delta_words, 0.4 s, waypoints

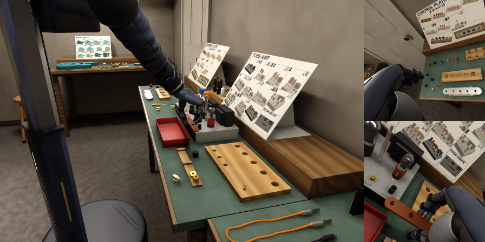R 33 322 777, 0 100 0, 97 0 23, 17, tips 15 31 124, 24 62 125, 6 63 125, -10 43 55, -22 42 51. L -354 -4 1445, 0 100 0, -72 0 -69, 96, tips 15 12 123, 21 -106 124, 4 -106 125, -13 -107 122, -28 -104 102. Base. Camera 450, 0 38 92, 100 0 0

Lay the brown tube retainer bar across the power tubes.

R right 39 up 62 away 148 tipaway 0 close 15t502516495i499492497m499492497r500500500l500500500 L right 0 B500500500
